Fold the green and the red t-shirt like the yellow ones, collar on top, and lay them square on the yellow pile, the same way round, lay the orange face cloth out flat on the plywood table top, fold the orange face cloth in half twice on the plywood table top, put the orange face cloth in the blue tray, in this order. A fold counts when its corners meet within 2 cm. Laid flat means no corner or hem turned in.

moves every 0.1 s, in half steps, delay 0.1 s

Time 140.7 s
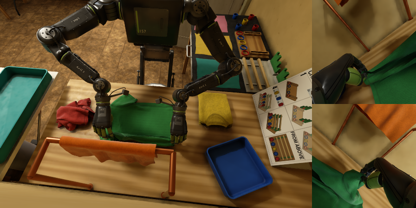C559 R448672311502594465507465407000t514547621i525554625m503558625r487550622l472552609e391607396 L523687311497595467509533594000t515456622i519442625m504446623r487448622l473446609e593641388

R499496460506498499500 L499496487507500500500e492486484
R498496472504500501500 L499498494
R498494486502500501500
hold
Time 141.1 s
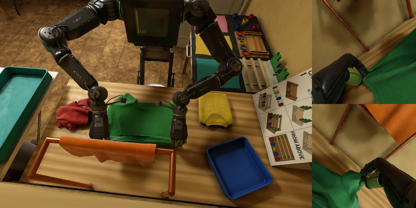C559 R447672303502595469507469405000t514547621i525554625m503558625r487550622l472552609e395604392 L522687308497596472509528595000t515456622i519442625m504446623r487448622l473446609e592639386

L500498503501500498500
hold
L500498500500500500500
hold
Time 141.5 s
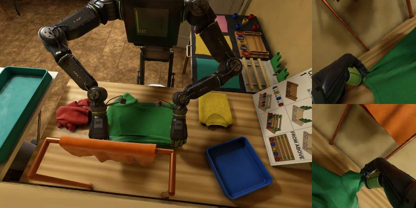C559 R447672303502595469508469405000t514547621i525554625m503558625r487550622l472552609e395604392 L523687308498596473509528596000t515456622i519442625m504446623r487448622l473446609e591639386

hold
hold
R499498512498500499500 L499498504
R499498522496500499500 L499498504499500502500
